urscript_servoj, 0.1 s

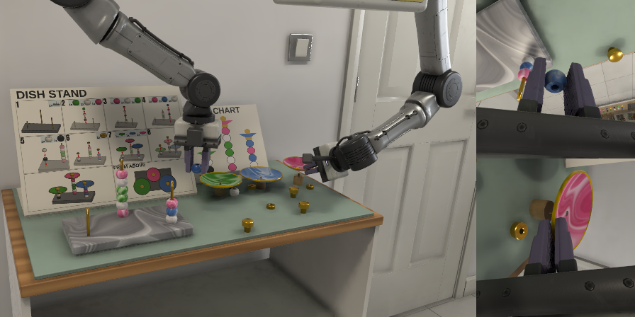R joints 1 27 -97 95 -65 -77 17, 150 -58 890, 85 16 -50, 49 9 87, 4. L joints 21 73 -111 131 1 -57 61, 59 326 965, 0 0 -100, -56 -83 0, 24. Torso joints 775. Base. Camera -898 745 1304, 84 -46 -29, -46 -88 5
servoj([0.0156, 0.4628, -1.6985, 1.6564, -1.1387, -1.3460, 0.3052]) # right
rq_move(243) # right
servoj([0.3738, 1.2689, -1.9349, 2.2939, 0.0256, -1.0012, 1.0715]) # left
rq_move(191) # left
set_torso([0.775])
set_base([0.000, 0.000, 0.0000])

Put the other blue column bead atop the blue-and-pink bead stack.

servoj([0.0154, 0.4630, -1.6984, 1.6560, -1.1398, -1.3469, 0.3056]) # right
rq_move(255) # right
servoj([0.3362, 1.4009, -1.9325, 2.2738, -0.0315, -0.8610, 1.1119]) # left
rq_move(252) # left
set_base([0.000, 0.000, 0.0002])
